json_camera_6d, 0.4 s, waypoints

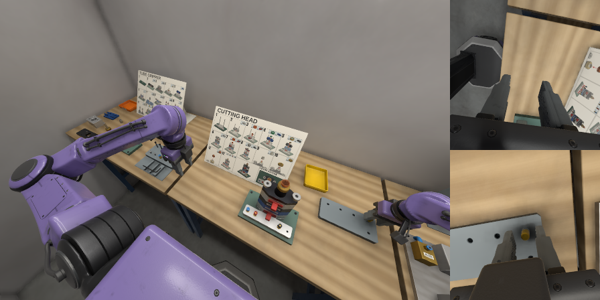R 571 265 577, 10 53 84, 88 36 -33, 31. L -152 62 557, 0 68 73, 49 -64 59, 42. Base. Camera 652, 0 -68 -73
{"right": {"position": [0.571, 0.265, 0.577], "rotation": [0.475, -0.766, 0.433, 0.875, 0.357, -0.327], "gripper": 0.031}, "left": {"position": [-0.152, 0.062, 0.557], "rotation": [-0.873, -0.358, 0.331, 0.487, -0.641, 0.593], "gripper": 0.042}, "base": [0.000, 0.000, 0.000]}

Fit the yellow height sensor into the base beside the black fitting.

{"right": {"position": [0.572, 0.273, 0.586], "rotation": [0.474, -0.767, 0.432, 0.875, 0.357, -0.326], "gripper": 0.000}, "left": {"position": [-0.152, 0.062, 0.557], "rotation": [-0.873, -0.358, 0.331, 0.487, -0.641, 0.593], "gripper": 0.042}, "base": [0.000, 0.000, 0.000]}
